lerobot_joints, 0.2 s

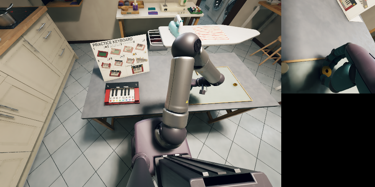R joints 10 48 -55 108 73 83 -149, 380 -221 26, 0 0 -100, 63 78 0, 18, tips 16 32 123, 23 64 124, 6 65 124, -10 40 63, -21 39 57. Torso joints 578. Base. Head -4 60. Camera 8 148 667, 50 -4 -87, -8 -100 0
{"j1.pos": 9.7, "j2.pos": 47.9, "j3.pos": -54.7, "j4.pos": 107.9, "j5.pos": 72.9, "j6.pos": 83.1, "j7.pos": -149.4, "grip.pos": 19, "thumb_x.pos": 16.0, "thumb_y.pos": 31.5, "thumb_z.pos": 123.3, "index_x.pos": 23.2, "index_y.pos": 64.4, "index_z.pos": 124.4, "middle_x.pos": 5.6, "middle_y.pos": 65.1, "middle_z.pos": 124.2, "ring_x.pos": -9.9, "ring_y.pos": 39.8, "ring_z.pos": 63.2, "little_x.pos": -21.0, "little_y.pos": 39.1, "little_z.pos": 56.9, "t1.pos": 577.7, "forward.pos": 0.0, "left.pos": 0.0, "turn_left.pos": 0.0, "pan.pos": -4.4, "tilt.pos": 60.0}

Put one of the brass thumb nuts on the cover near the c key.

{"j1.pos": 9.6, "j2.pos": 47.7, "j3.pos": -54.8, "j4.pos": 107.9, "j5.pos": 72.7, "j6.pos": 83.1, "j7.pos": -149.3, "grip.pos": 3, "thumb_x.pos": 18.8, "thumb_y.pos": 60.2, "thumb_z.pos": 110.4, "index_x.pos": 21.2, "index_y.pos": 50.0, "index_z.pos": 119.7, "middle_x.pos": 5.2, "middle_y.pos": 49.1, "middle_z.pos": 117.3, "ring_x.pos": -9.9, "ring_y.pos": 39.8, "ring_z.pos": 60.8, "little_x.pos": -20.4, "little_y.pos": 40.1, "little_z.pos": 54.3, "t1.pos": 577.7, "forward.pos": 0.0, "left.pos": 0.0, "turn_left.pos": 0.0, "pan.pos": -4.5, "tilt.pos": 60.0}
